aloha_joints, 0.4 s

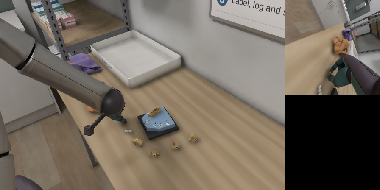R joints -50 40 -44 120 -70 -48 15, 496 178 15, 43 -7 -90, 15 99 0, 0, tips 15 36 124, 16 56 125, 6 45 63, -11 42 56, -22 42 51. Torso joints 678. Camera 134 -365 604, 53 60 -60, 68 -72 -12
[-0.866, 0.693, -0.769, 2.092, -1.228, -0.846, 0.269, 0.00, 0.015, 0.036, 0.124, 0.016, 0.056, 0.125, 0.006, 0.045, 0.063, -0.011, 0.042, 0.056, -0.022, 0.042, 0.051, 0.678]

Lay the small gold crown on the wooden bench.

[-0.867, 0.694, -0.768, 2.087, -1.229, -0.843, 0.275, 0.01, 0.016, 0.047, 0.120, 0.018, 0.046, 0.121, 0.006, 0.045, 0.063, -0.011, 0.043, 0.056, -0.022, 0.042, 0.051, 0.678]
